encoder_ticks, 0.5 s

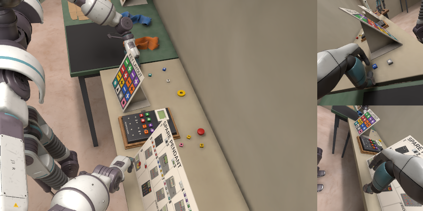R joints 31 90 -73 133 49 -16 3, 310 -293 877, 4 5 -100, 58 81 6, 70, tips 21 13 153, 30 103 155, 6 104 155. L joints 56 73 -88 84 145 -46 -106, 502 452 796, 5 -18 -98, -25 95 -19, 13, tips 24 -35 133, 26 -81 136, 8 -55 93. Torso joints 569. Base. Camera 275 -1005 2094, 17 65 -74, 97 -24 1
2399,3069,1213,3566,2608,1862,2079,70,21,13,153,30,103,155,6,104,155,2684,2874,1049,3001,3695,1524,846,13,24,-35,133,26,-81,136,8,-55,93,569,0,0,2048

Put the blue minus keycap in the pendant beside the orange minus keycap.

2399,3069,1213,3566,2609,1862,2079,70,21,13,153,30,103,155,6,104,155,2661,2881,1051,3032,3702,1563,852,13,24,-35,133,26,-81,135,8,-55,92,569,0,0,2048
